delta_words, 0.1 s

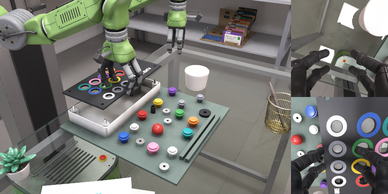R -83 430 722, 1 100 2, -83 0 56, 56, tips 18 -36 146, 18 36 146, -18 36 146, -18 -36 146. L 109 439 1018, 0 100 0, -23 0 -97, 39, tips 18 28 147, 18 -27 146, -18 -27 146, -18 27 146. Base. Camera 551, -1 55 84, 100 2 0

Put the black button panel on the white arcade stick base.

R down 8 away 1 tipaway 0 close 15t500528491i500460485m500460485r500539486 L right 0t500500500i500500500m500500500r500500500 B500500500
